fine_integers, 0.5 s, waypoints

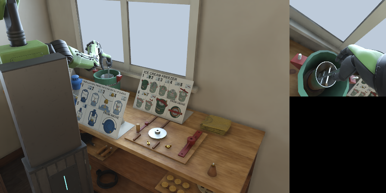R 518 -675 271, -3 -3 -100, 13 -99 2, 42, tips 15 19 125, 24 75 126, 6 75 126, -10 41 66. Base. Camera -1044 230 918, 69 -57 -46, -64 -76 -2
51849,-67526,27150,31086,2097,-475,4166,1499,1857,12452,2402,7496,12551,648,7549,12566,-993,4050,6561,0,0,0

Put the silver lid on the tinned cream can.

51851,-62332,31728,31014,1582,-543,4132,1512,1866,12454,2424,7406,12580,626,7573,12562,-994,4068,6488,-1,0,1
